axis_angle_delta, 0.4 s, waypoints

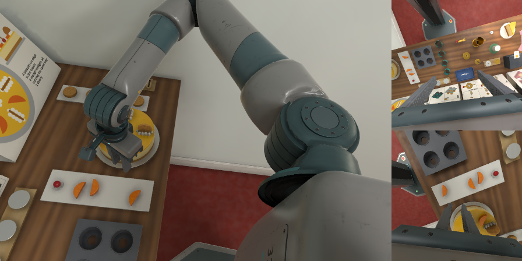R 423 -300 124, 1 0 -100, 91 -41 1, 28. L 475 215 432, 0 0 -100, 0 100 0, 128. Base. Camera 245 -4 801, -1 -56 -83, -98 -17 13

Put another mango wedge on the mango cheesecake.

right position: -4.1 5.1 -6.8; rotation: 0.05 0.07 1.00 6.8
left position: 0.1 0.0 0.0; rotation: -0.68 -0.53 -0.51 0.1
base: 0.0 0.0 0.0
